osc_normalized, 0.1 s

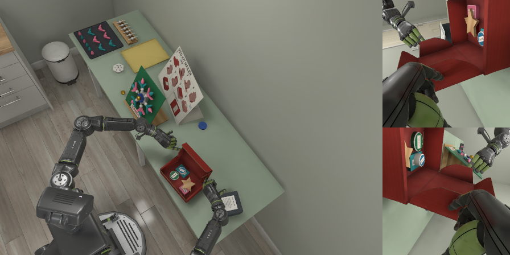R 680 -154 1026, 78 32 -53, -38 93 0, 70, tips 15 -12 123, 15 101 125, 6 44 75, -10 40 66, -21 39 59. L 641 175 1026, 84 -14 -53, 17 99 0, 72, tips 15 12 123, 15 -107 123, 6 -43 74, -10 -40 66, -21 -39 60. Base. Camera 224 -346 2444, 34 34 -88, 82 -57 10

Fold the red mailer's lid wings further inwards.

[0.000, 0.000, 0.000, 0.000, 0.000, 0.000, -0.43, 0.000, 0.000, 0.000, 0.003, -0.008, 0.003, 0.000, 0.000, 0.000, 0.000, 0.000, 0.000, 0.000, 0.000, 0.000, 0.000, 0.000, 0.000, 0.000, 0.000, 0.000, -0.54, 0.000, 0.000, 0.000, 0.000, 0.000, 0.000, 0.000, 0.000, 0.000, 0.000, 0.000, 0.000, 0.000, 0.000, 0.000, 0.000, 0.000, 0.000]
